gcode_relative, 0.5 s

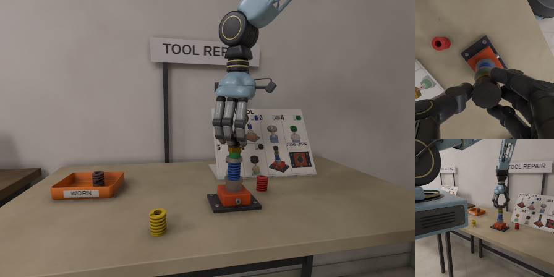R 694 361 1020, 0 0 -100, -94 35 0, 37, tips 0 -29 176, 30 16 176, 0 32 178, -30 15 176. Camera 89 371 1124, 98 11 -18, 11 -99 1

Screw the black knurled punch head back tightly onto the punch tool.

G91 G1 X0.1 Y-0.4 Z0.8 A0.2 B0.1 C-51.7 S22.6
M100 (thumb) 0.0 -1.4 0.5
M100 (middle) 0.0 -1.7 -1.0
